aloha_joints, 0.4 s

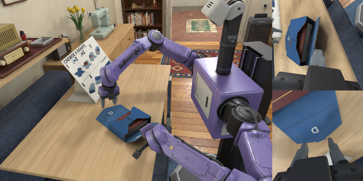R joints 124 13 57 76 -38 -99 -32, 588 -100 62, 17 -24 -96, 91 41 6, 55. L joints 95 82 88 131 -44 -59 -94, 416 143 44, 16 -73 -66, -45 54 -71, 0. Torso joints 567. Base. Camera 457 771 685, -2 -84 -54, -100 7 -7
[1.657, 1.423, 1.537, 2.280, -0.772, -1.029, -1.632, 0.00, 2.161, 0.221, 0.992, 1.324, -0.658, -1.727, -0.550, 0.58, 0.567, 0.000, 0.000, 0.000]

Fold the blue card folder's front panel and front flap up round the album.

[1.656, 1.425, 1.537, 2.280, -0.771, -1.029, -1.634, 0.04, 2.050, 0.270, 1.003, 1.312, -0.874, -1.668, -0.840, 0.58, 0.567, 0.000, 0.000, 0.001]
